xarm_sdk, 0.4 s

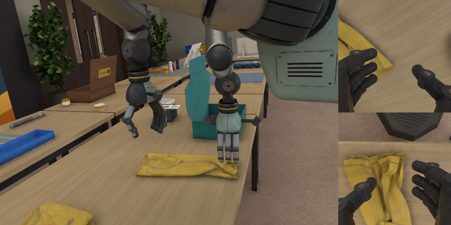R 284 -54 87, 0 0 -100, -33 94 0, 53, tips 0 -37 145, 23 34 147, 0 34 147, -23 35 146. L 462 136 214, 0 0 -100, 36 93 0, 53, tips 0 36 145, 23 -34 146, 0 -34 146, -23 -35 146. Base. Camera -31 655 480, 58 -76 -30, -80 -59 -9
right.set_servo_cartesian([283.9, -54.3, 86.5, -179.9, -0.1, -160.9])
right.set_gripper_position(359)
right.move_thumb(0.0, -36.6, 144.9)
right.move_index(23.0, 34.1, 146.9)
right.move_middle(0.0, 34.4, 146.8)
right.move_ring(-23.0, 34.5, 146.3)
left.set_servo_cartesian([462.4, 136.2, 214.2, -179.8, 0.2, 159.1])
left.set_gripper_position(356)
left.move_thumb(0.0, 36.1, 144.9)
left.move_index(23.0, -34.3, 146.5)
left.move_middle(0.0, -34.4, 146.5)
left.move_ring(-23.0, -34.6, 146.3)
base.move(0.0, 0.0, 0.0)

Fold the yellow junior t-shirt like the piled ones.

right.set_servo_cartesian([284.5, -55.7, 81.7, -179.9, -0.1, -160.9])
right.set_gripper_position(339)
right.move_thumb(0.0, -34.6, 144.9)
right.move_index(23.0, 32.1, 146.9)
right.move_middle(0.0, 32.4, 146.8)
right.move_ring(-23.0, 33.5, 146.3)
left.set_servo_cartesian([462.5, 136.2, 214.2, -179.8, 0.2, 159.1])
left.set_gripper_position(360)
left.move_thumb(0.0, 36.6, 144.9)
left.move_index(23.0, -34.4, 146.4)
left.move_middle(0.0, -35.2, 146.2)
left.move_ring(-23.0, -34.7, 146.2)
base.move(0.1, -0.1, 0.0)
